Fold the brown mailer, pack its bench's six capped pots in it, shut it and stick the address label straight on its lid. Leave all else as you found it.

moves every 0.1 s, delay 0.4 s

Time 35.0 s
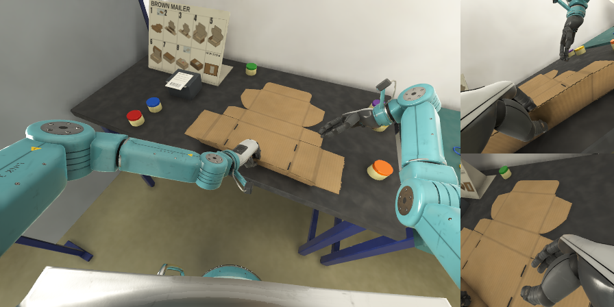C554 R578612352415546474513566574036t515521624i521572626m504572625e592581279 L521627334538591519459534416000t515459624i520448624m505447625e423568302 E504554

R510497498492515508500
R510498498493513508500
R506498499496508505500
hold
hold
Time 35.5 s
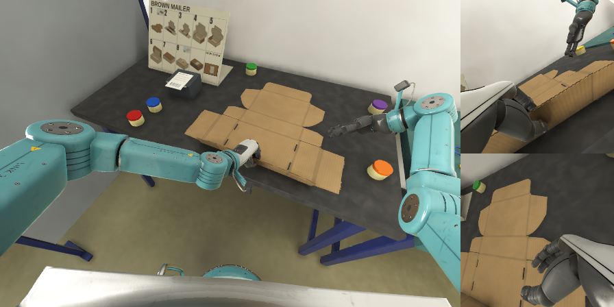C554 R584610352406532491521577560036t515521624i521572626m504572625e594584275 L521627334538591519459534416000t515459624i520448624m505447625e423568302 E504554

hold
hold
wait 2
L500499499
hold
hold
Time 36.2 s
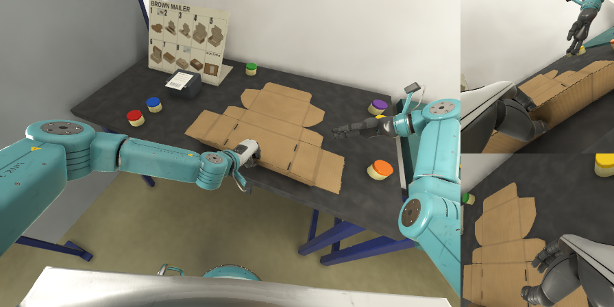C554 R587609352403523504522584550036t515521624i521572626m504572625e594585273 L521627334538591519459534416000t515459624i520448624m505447625e423568302 E504554

hold
R500515500 L495500487
R500527499 L491500474500499500500e490505495
R500521499 L489501468e489506493
L489501469500499500500e489507492
L489500469500499500500m500512494e490509492
L489500469500498500500e491510492
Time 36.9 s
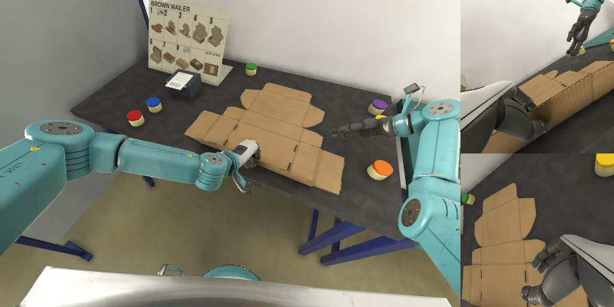C554 R587611352403523504522584550036t515521624i521572626m504572625e594585273 L520627332538591519459534415000t515459624i520448624m505447625e422568301 E504554

R500500500 L489500469e492510491
L490500471e493509492
L493501482e496505495
hold
L500500500
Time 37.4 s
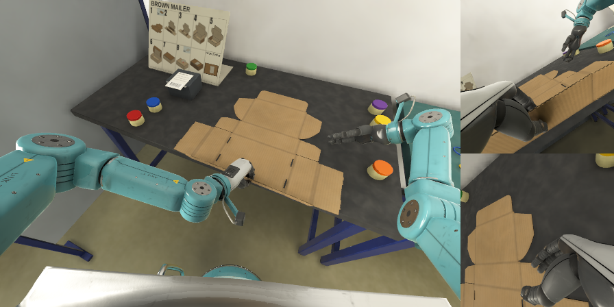C554 R587616352403523504522584550036t515521624i521572626m504572625e594586273 L514627315538591520461535415000t515459624i520448624m504447625e416573297 E504554

hold
L500500500501499500500
L500505498505499498500
L499510495509500496500
L498512494511500495500
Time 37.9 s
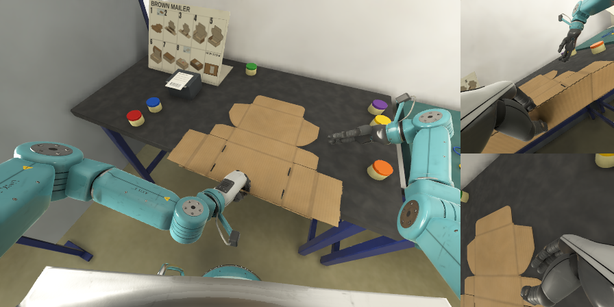C554 R587616352403523504522584550036t515521624i521572626m504572625e594586273 L511627307537591520462535414000t515459624i520448625m504447625e414575295 E504554

L498513494512500495500
L499514495512500495500
L499514496511500495500e503514489
L499509497507500497500
L500505499502500499500
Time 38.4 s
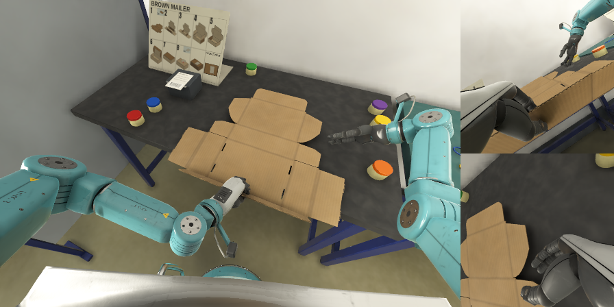C554 R587616352403523504522584550036t515521624i521572626m504572625e594586273 L511630306542584533465548420000t515459624i520448625m504447625e414580291 E504554

hold
hold
R484502501
R468504502499499500500
R462504502
